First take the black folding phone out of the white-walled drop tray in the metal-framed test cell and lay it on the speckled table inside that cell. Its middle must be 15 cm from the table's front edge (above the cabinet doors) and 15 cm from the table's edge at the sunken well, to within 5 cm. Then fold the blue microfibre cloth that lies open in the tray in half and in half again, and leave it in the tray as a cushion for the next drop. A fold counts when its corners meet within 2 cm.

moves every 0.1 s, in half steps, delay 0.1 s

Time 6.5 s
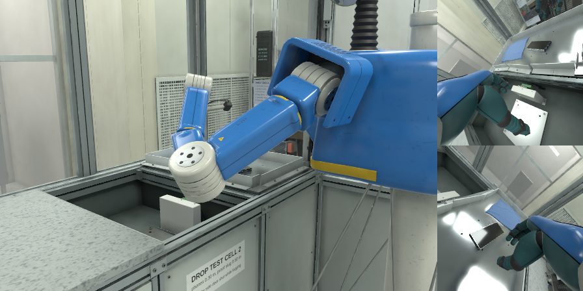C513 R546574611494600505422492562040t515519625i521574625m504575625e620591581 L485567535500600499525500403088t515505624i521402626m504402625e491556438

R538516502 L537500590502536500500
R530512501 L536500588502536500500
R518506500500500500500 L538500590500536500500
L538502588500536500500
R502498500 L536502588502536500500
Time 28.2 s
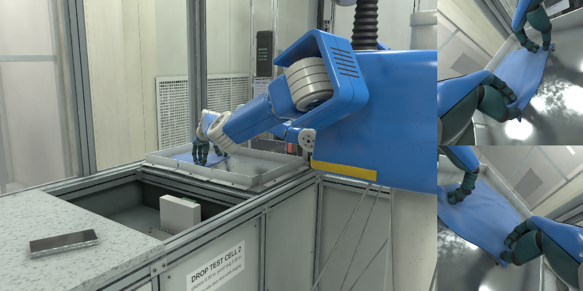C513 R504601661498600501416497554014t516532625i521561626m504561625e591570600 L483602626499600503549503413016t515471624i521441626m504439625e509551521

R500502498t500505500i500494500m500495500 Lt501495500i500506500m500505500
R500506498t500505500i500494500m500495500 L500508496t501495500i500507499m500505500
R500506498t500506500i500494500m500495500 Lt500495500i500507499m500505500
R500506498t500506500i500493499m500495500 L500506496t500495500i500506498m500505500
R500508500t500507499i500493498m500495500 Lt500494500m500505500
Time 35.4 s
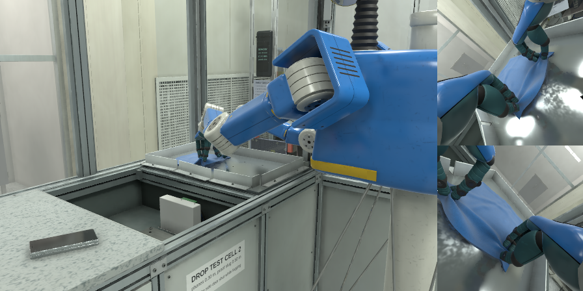C513 R503602657497600502412497547007t515532624i521555625m504552626e592571600 L485596624499600502549503413000t515464625i521450626m507450625e507552519

R502508498t500505500i500496500m500495499
Rt500501500i500495500m500499499
R502508498i500495499
Rt501506499i499497499m501496499
Rt502519494i498490496m501492497
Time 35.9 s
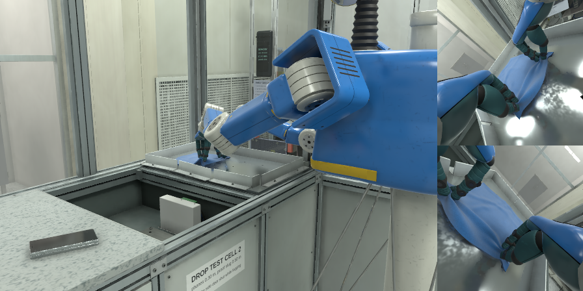C513 R503602657497600502412497547003t515533625i522550626m504551626e592571600 L485596624499600502549503413000t515464625i521450626m507450625e507552519

Rt504531487i498483491m501488494
Rt505536483i498479489m501486492
R502506500t505536483
Ri499479489
hold
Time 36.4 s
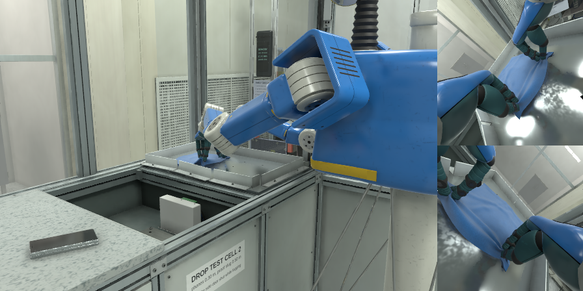C513 R503602657497600502412497547000t514535624i521549625m504549626e592571600 L485596624499600502549503413000t515464625i521450626m507450625e507552519

hold
R515496488 L513494486
R532486476498502498500 L529490471498498500500
R552470462 L547486452498496500500
R567458448500504498500m500486492 L564480440500494498500
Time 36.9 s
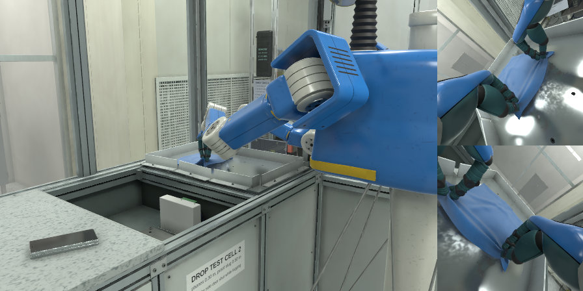C513 R507601655498600501412498548000t515535625i521550625m505549626e594573599 L489595621498600501550502413000t515464625i521450626m507450625e506555516

R578458439500504498500 L573478431e488538451
R581464434498504498500 L575480431e477518454
R585474432498504498500 L578484429496502498500e479514458
R585480430 L580486428e492520463
R586484428500502498500 L580486428498502498500e502526468
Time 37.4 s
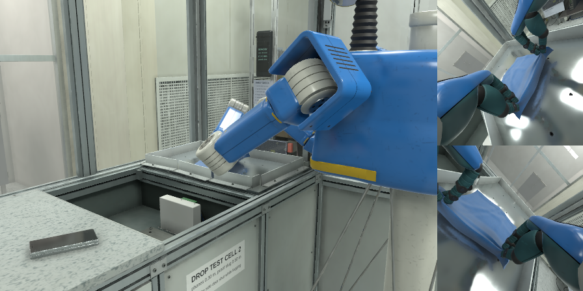C513 R529592637499600501414499551000t514535625i521549625m504549626e612586590 L510591602499600501551501414000t515464625i521449626m507450625e502564501

R586482428500502498500i498479489 L581484430498502498500
R587484430498504498500 L579484433498504498500
R581486434 L573486437
R568488442498502496500 L560488445498502500500
R555488453 L549490456498502500500
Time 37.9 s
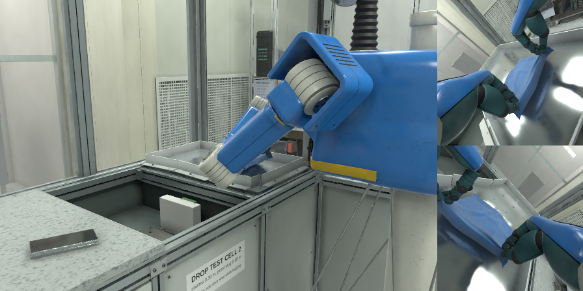C513 R550589620499600500415499553000t514535625i521549625m504549626e628592579 L530587585500600501550501413000t515464625i521449626m507450625e505571495

R542492465 L537492468
R531494474t505536483 L527494475
R517494486 L516496484
R505496493500502500500
hold
